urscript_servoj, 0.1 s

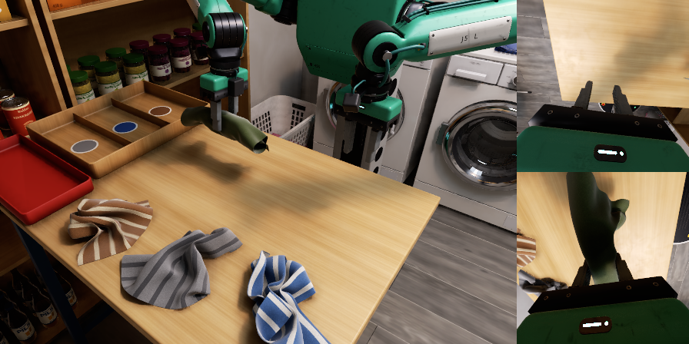R joints 116 13 -116 87 -67 71 -27, 623 -11 120, 8 0 -100, -100 -3 -8, 42. L joints 126 52 -124 105 110 -81 43, 562 310 140, -1 0 -100, -4 -100 1, 40. Torso joints 554. Base. Camera 1179 584 551, -61 -54 -58, -66 75 -1
servoj([2.0206, 0.2351, -2.0283, 1.5216, -1.1732, 1.2401, -0.4679]) # right
rq_move(157) # right
servoj([2.1919, 0.9053, -2.1646, 1.8319, 1.9176, -1.4076, 0.7451]) # left
rq_move(163) # left
set_torso([0.554])
set_base([0.000, 0.000, 0.0000])

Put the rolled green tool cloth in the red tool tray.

servoj([2.0220, 0.2353, -2.0279, 1.5223, -1.1729, 1.2410, -0.4675]) # right
rq_move(168) # right
servoj([2.1924, 0.9058, -2.1646, 1.8328, 1.9174, -1.4076, 0.7455]) # left
set_base([0.008, 0.003, -0.0002])
